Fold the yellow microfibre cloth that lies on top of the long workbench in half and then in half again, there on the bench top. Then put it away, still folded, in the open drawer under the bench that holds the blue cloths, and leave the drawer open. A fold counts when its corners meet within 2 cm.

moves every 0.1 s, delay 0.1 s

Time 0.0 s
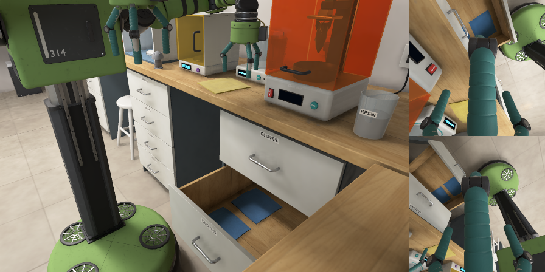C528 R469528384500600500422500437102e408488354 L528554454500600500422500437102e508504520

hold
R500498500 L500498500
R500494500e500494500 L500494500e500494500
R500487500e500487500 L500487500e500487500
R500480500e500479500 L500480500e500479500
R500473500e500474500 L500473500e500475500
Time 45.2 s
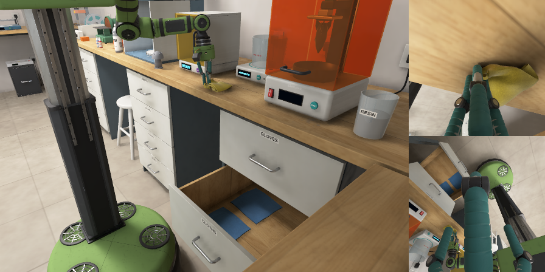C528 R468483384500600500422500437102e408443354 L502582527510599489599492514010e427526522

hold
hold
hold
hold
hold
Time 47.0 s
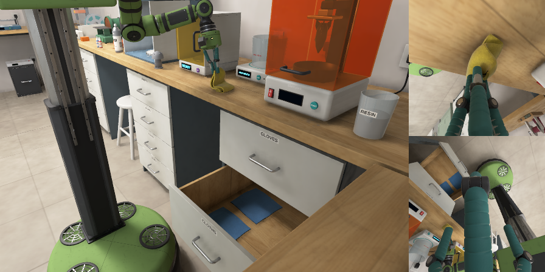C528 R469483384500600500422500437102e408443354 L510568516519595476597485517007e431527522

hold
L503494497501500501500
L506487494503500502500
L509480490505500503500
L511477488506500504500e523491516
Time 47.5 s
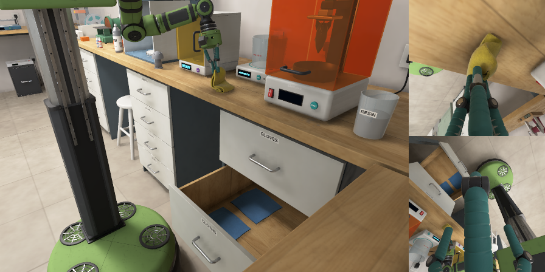C528 R469483384500600500422500437102e408443354 L511566515518595476597485517007e432527523

L513476486506500504500e527485522
L514477485506500505500e530479526
L515480482506500505500e535478525
L516483480507500506500e539481520
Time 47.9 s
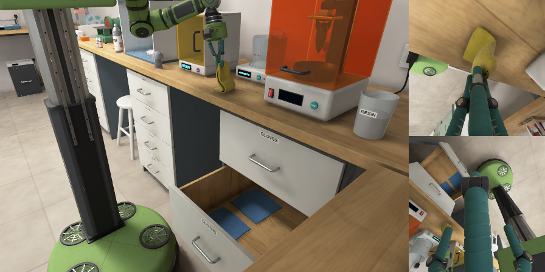C528 R469483384500600500422500437102e408443354 L514559511514597483598489516007e440523529

L516488480507500505500e540482516
L514493481506500505500e537482513
L510497487e525486509
L505499493502501502500
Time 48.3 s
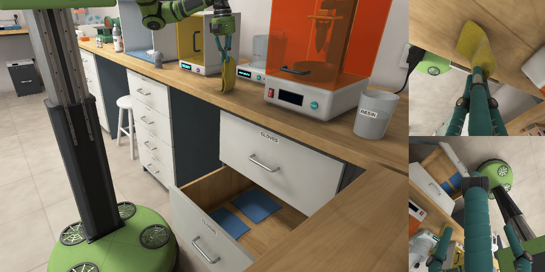C528 R469483384500600500422500437102e408443354 L519555505508599490599493516007e452517535

hold
hold
L500500500500500500500
hold
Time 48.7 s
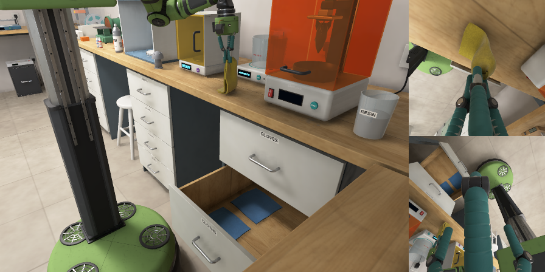C528 R469483384500600500422500437102e408443354 L521554504506599492599495515007e455515536

hold
hold
hold
L505501493502500501500
L510503486503500502500
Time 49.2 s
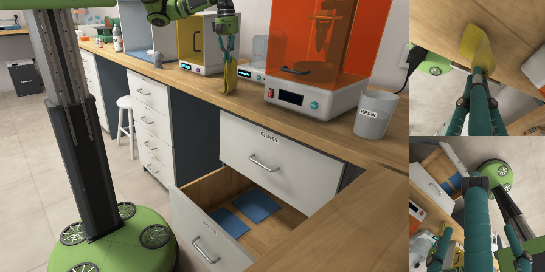C528 R469483384500600500422500437102e408443354 L521554504506599492599495515007e455515536

L516507478505500504500e536493497
L519510475506500504500e542487498
L520515475505499504500e539487497
L517518479
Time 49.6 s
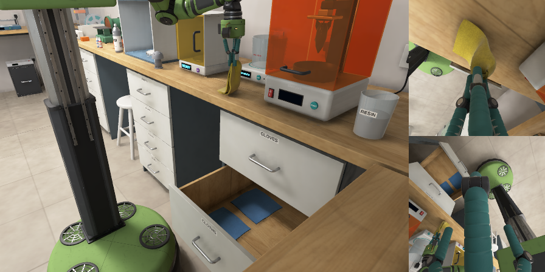C528 R469483384500600500422500437102e408443354 L526557497503600497599498515007e464514535

L509520488497498497500
L501520497491498492500
L493517507486498488500e449520500
L489512513484497485500
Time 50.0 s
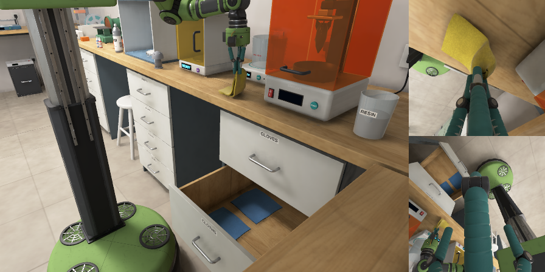C528 R469483384500600500422500437102e408443354 L529563494505600494598496517007e468513534

L486508517484497483500
L486507519484497482500
L486508520484497481500
L486510519484497481500
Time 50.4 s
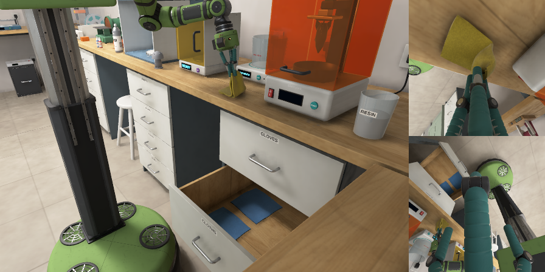C528 R469483384500600500422500437102e408443354 L525566498523595477596482522007e448519533

L487512518485496481500
L487513518486496481500
L487516517487496482500
L487517517488496483500
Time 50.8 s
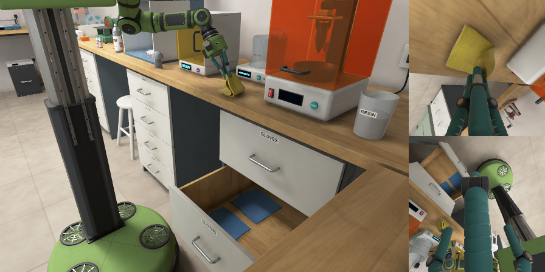C528 R469483384500600500422500437102e408443354 L520569504543583463590467529006e428521528

L489518514491497487500
L492517512493497490500
L494517508496498493500
L496517506
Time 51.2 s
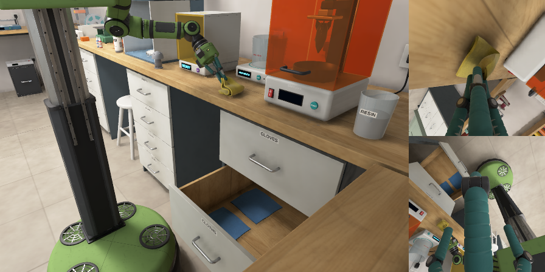C528 R469483384500600500422500437102e408443354 L517575508555572457583458536006e418522521

L497512503
hold
hold
hold
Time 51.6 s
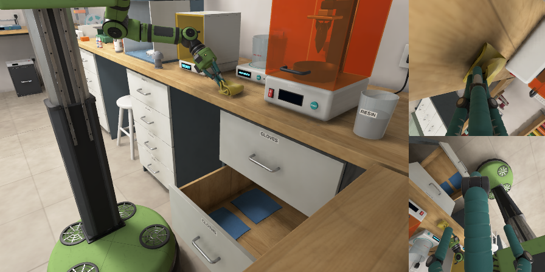C528 R469483384500600500422500437102e408443354 L516578509557570457582456537006e417524519

L500501500
hold
L500499500
L502494498501501502500
L504487496503502505500
L507480493505503509500
